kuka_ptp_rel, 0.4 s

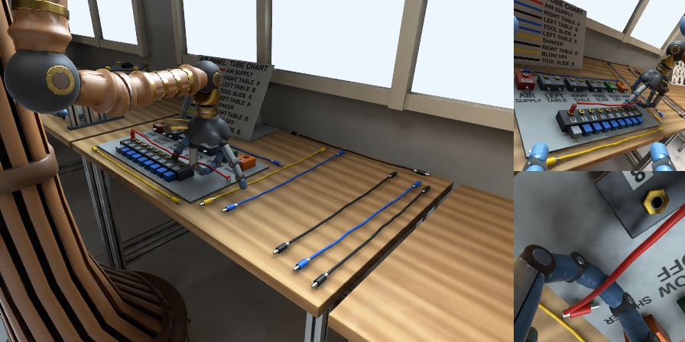R joints -28 -25 15 111 9 -86 4, 347 -217 30, -1 5 -100, 99 16 0, 0, tips 0 -7 163, 138 -6 164, 0 7 163, -129 0 170. L joints 13 -56 33 98 126 -90 34, 121 296 245, 84 -55 2, -19 -26 95, 195, tips 0 110 179, 110 0 179, 0 -109 179, -109 0 179. Torso joints 622. Camera -220 -1006 505, 63 64 -44, 72 -70 0

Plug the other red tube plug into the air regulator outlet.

R: PTP_REL {A1 -0.10, A2 0.98, A3 0.49, A4 -1.12, A5 0.10, A6 0.30, A7 -1.07}
R: SET_index({index_x 1.3, index_y -0.3, index_z -0.8})
R: SET_ring({ring_x 4.2, ring_y 0.0, ring_z 1.9})
